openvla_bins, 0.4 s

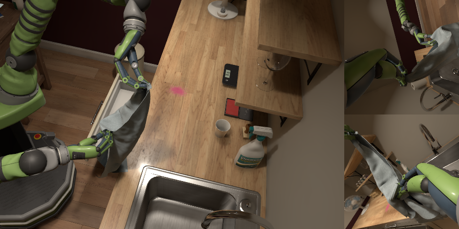R -237 59 1086, 38 -52 76, 90 38 -19, 0, tips 14 36 146, 23 47 145, 6 46 144. L -83 -90 911, 49 87 6, 83 -49 27, 0, tips 14 -32 146, 26 -43 144, 6 -45 144. Camera 2098, 10 -61 -79

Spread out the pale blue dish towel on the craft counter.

132 86 87 126 144 149 1 128 128 128 128 128 128 128 128 128 178 113 123 95 103 91 0 128 128 128 128 128 128 128 128 128
